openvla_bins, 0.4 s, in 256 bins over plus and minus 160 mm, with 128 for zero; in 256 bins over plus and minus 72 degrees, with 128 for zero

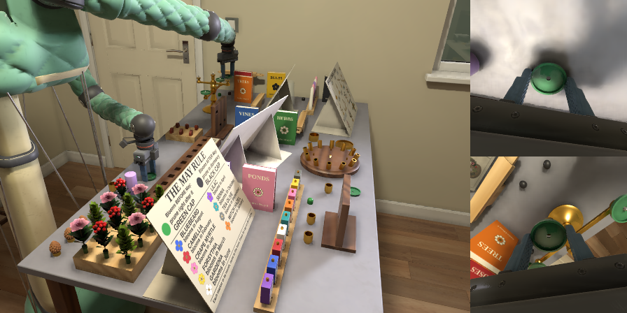R -40 -446 1983, 0 88 47, -73 32 -61, 53. L -338 71 1430, 0 88 47, 29 -45 85, 54. Base. Camera 750, 0 -88 -47

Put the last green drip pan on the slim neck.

128 131 128 128 128 128 104 128 128 128 128 128 128 104 128 128 128
